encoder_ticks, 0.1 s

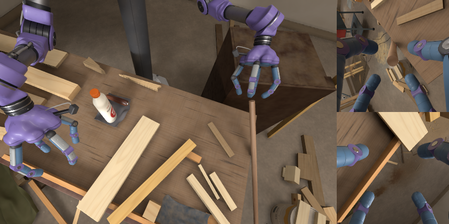R joints 26 30 93 62 -111 83, 700 -470 973, 46 -7 -88, 59 -72 37, 110, tips 0 -65 179, 65 0 179, 0 65 179, -65 -1 179. L joints 18 19 95 64 -80 56, 742 278 954, 68 -37 -63, -69 -61 -39, 72, tips 0 46 179, 46 0 179, 0 -46 179, -45 1 179. Camera 922 -193 1500, -38 19 -90, 40 92 3
2349,2386,3102,2748,785,2994,110,0,-65,179,65,0,179,0,65,179,-65,-1,179,2258,2261,3134,2776,1139,2688,72,0,46,179,46,0,179,0,-46,179,-45,1,179

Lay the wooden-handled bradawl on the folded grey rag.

2350,2385,3102,2746,783,2994,111,0,-65,179,65,0,179,0,66,179,-65,-1,179,2229,2314,3214,2826,1102,2754,72,0,45,179,46,0,178,0,-46,179,-46,1,178
